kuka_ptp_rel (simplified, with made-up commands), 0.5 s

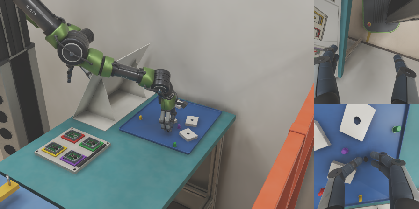R joints -22 31 41 32 -52 105, 608 19 894, 8 -13 -99, -19 -98 11, 19, tips 0 -18 146, 12 17 146, -12 17 147. L joints -4 -49 124 0 -108 -1, 100 220 945, 12 -1 -99, -99 9 -12, 126, tips 0 75 145, 12 -74 147, -12 -74 147. Torso joints 832. Base. Camera 872 -1138 1695, -23 83 -50, 96 27 1

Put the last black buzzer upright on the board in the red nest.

R: PTP_REL {A1 -0.04, A2 0.82, A3 -2.47, A4 0.75, A5 1.41, A6 -1.15}
R: GRIP(18.2)
L: PTP_REL {A1 -0.07, A2 -0.06, A3 0.02, A4 0.03, A5 0.06, A6 0.07}
